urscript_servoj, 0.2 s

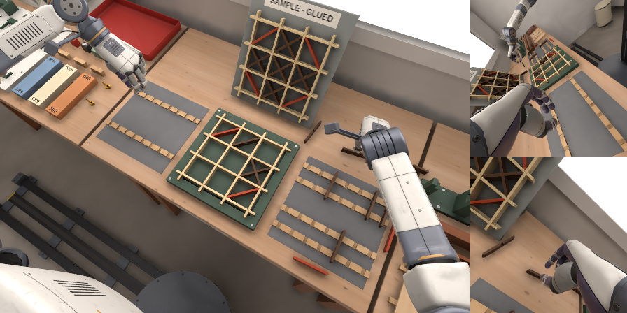R joints 90 42 -100 75 68 -45 41, 727 -256 65, 7 2 -100, 99 8 7, 5, tips 15 32 124, 16 61 125, 6 43 74, -10 40 66, -22 39 59. L joints 91 62 -87 76 125 -84 -75, 550 348 138, 0 0 -100, -2 100 0, 17, tips 15 -31 124, 24 -62 125, 6 -62 125, -10 -40 66, -21 -39 59. Torso joints 652. Camera 262 -196 740, 36 27 -89, 52 -85 -5
servoj([1.5662, 0.7351, -1.7441, 1.3121, 1.1785, -0.7862, 0.7086]) # right
rq_move(242) # right
set_thumb([0.015, 0.032, 0.124]) # right
set_index([0.016, 0.061, 0.125]) # right
set_middle([0.006, 0.043, 0.074]) # right
set_ring([-0.010, 0.040, 0.066]) # right
set_little([-0.022, 0.039, 0.059]) # right
servoj([1.5822, 1.0752, -1.5185, 1.3278, 2.1888, -1.4592, -1.3175]) # left
rq_move(211) # left
set_thumb([0.015, -0.031, 0.124]) # left
set_index([0.024, -0.062, 0.125]) # left
set_middle([0.006, -0.062, 0.125]) # left
set_ring([-0.010, -0.040, 0.066]) # left
set_little([-0.021, -0.039, 0.059]) # left
set_torso([0.652])

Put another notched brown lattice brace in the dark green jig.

servoj([1.5525, 0.7358, -1.7753, 1.2434, 1.1934, -0.7364, 0.6884]) # right
set_index([0.015, 0.061, 0.125]) # right
set_middle([0.006, 0.043, 0.073]) # right
set_little([-0.021, 0.039, 0.059]) # right
servoj([1.5806, 1.0757, -1.5263, 1.3289, 2.1906, -1.4521, -1.3222]) # left
set_index([0.024, -0.063, 0.125]) # left
set_torso([0.655])
